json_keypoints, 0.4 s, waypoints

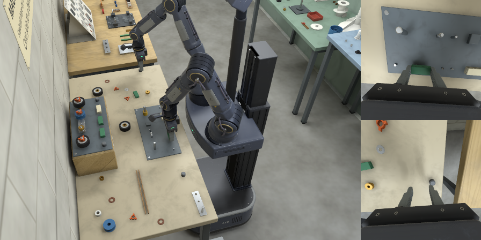R 344 -480 65, -1 0 -100, 3 -100 0, 42. L 301 72 37, 0 0 -100, 0 -100 0, 49. Camera 551 1184 1304, -18 -68 -71, -97 26 0
{"right": {"points": [344.7, -480.1, 185.0, 342.9, -448.8, 65.1, 345.1, -510.6, 64.8]}, "left": {"points": [301.0, 71.2, 157.3, 301.1, 36.9, 37.2, 301.1, 106.1, 37.4]}}

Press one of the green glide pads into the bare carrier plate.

{"right": {"points": [341.1, -520.6, 165.0, 341.2, -489.5, 45.0, 341.1, -551.4, 44.9]}, "left": {"points": [301.2, 71.0, 158.1, 301.1, 41.3, 38.1, 301.2, 100.7, 38.1]}}
